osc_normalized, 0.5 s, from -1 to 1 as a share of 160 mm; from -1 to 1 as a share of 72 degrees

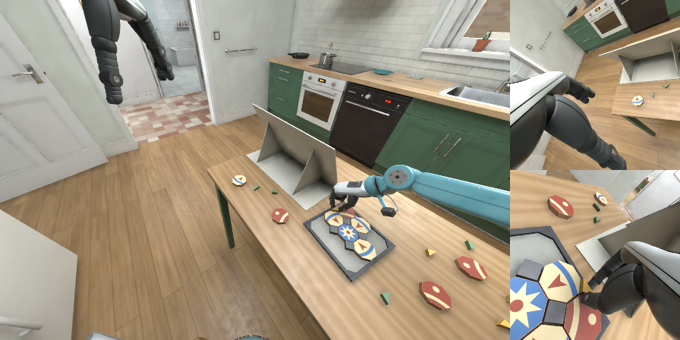R 570 -205 36, 0 0 -100, 48 88 0, 1, tips 15 35 124, 16 59 126, 7 44 66. L 401 236 468, 0 0 -100, -100 0 0, 96, tips 15 12 123, 21 -106 124, 4 -106 125. Base. Camera 154 16 541, 73 14 -67, 19 -98 0

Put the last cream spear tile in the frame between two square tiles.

[0.000, 0.000, 0.004, 0.000, 0.000, 0.000, 0.70, -0.001, -0.063, 0.002, -0.009, 0.059, 0.000, 0.001, 0.000, 0.009, 0.000, 0.000, 0.000, 0.000, 0.000, 0.000, -1.00, 0.000, 0.000, 0.000, 0.000, 0.000, 0.000, 0.000, 0.000, 0.000, 0.000, 0.000, 0.000]
